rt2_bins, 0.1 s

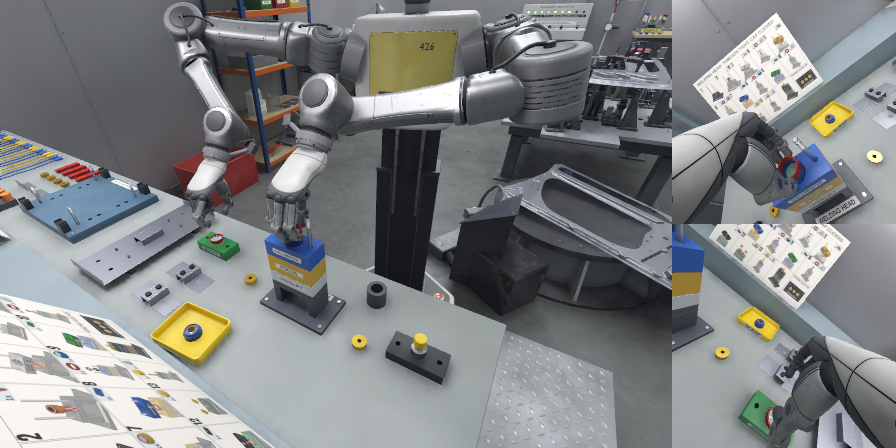R 511 -423 115, 0 1 -100, 98 -17 0, 28, tips 15 20 123, 17 81 124, 7 47 80, -11 44 71. L 618 -157 214, 0 0 -100, -97 25 0, 29, tips 15 -28 134, 26 -74 136, 7 -73 135, -12 -67 131. Base. Camera 1070 83 570, -78 -26 -57, -30 95 -4

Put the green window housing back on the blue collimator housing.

0 125 120 116 128 128 124 184 128 128 128 128 128 128 128 128 128 128 128 128 128 128 127 128 128 128 220 128 128 128 128 128 128 128 128 128 128 128 128 128 128 128
